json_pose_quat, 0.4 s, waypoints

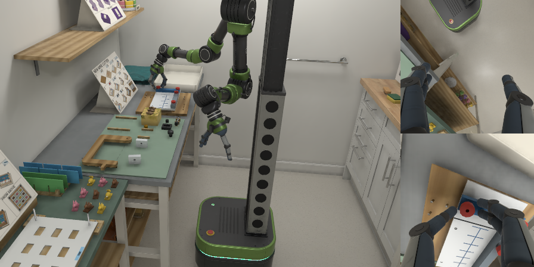R 562 -462 81, -5 -2 -100, -88 -48 5, 37, tips 0 -28 145, 12 26 147, -12 26 146. L 137 486 168, 0 -6 -100, -78 62 -4, 126, tips 0 75 145, 12 -74 147, -12 -74 147. Base. Camera 105 1854 949, 6 -89 -46, -100 -9 3
{"right": {"position": [0.562, -0.462, 0.081], "rotation": [0.021, 0.860, -0.510, -0.014], "gripper": 0.037, "thumb": [0.000, -0.028, 0.145], "index": [0.012, 0.026, 0.147], "middle": [-0.012, 0.026, 0.146]}, "left": {"position": [0.137, 0.486, 0.168], "rotation": [0.014, 0.434, -0.900, 0.027], "gripper": 0.126, "thumb": [0.000, 0.075, 0.145], "index": [0.012, -0.074, 0.147], "middle": [-0.012, -0.074, 0.147]}, "base": [0.000, 0.000, 0.000]}

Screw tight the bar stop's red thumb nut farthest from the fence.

{"right": {"position": [0.559, -0.469, 0.081], "rotation": [0.006, 0.970, -0.243, -0.002], "index": [0.012, 0.027, 0.146], "middle": [-0.012, 0.027, 0.146]}, "left": {"position": [0.137, 0.487, 0.168], "rotation": [0.014, 0.434, -0.900, 0.026]}}
